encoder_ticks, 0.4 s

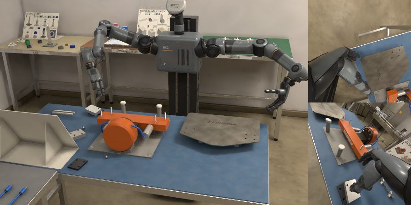R joints 50 112 -55 117 124 -46 -22, 497 -385 160, -8 3 -100, 81 58 -5, 78, tips 17 0 123, 28 94 125, 6 94 125, -13 40 66. L joints -14 96 -8 56 -35 88 -111, 436 580 160, 41 -88 -26, 10 -24 97, 96, tips 17 13 122, 29 -106 123, 6 -107 125, -18 -107 121. Torso joints 587. Base. Camera 2335 511 990, -87 -26 -41, -28 96 -3
2620,3328,1420,3374,3454,1519,1795,78,17,0,123,28,94,125,6,94,125,-13,40,66,1886,3142,1952,2686,1645,3045,786,96,17,13,122,29,-106,123,6,-107,125,-18,-107,121,587,0,0,2048

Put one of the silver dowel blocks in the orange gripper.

2579,3343,1398,3366,3399,1599,1980,78,17,0,124,28,94,124,6,94,125,-13,40,67,1887,3141,1951,2685,1645,3045,786,96,17,13,122,29,-106,124,6,-107,125,-18,-107,121,587,0,0,2048
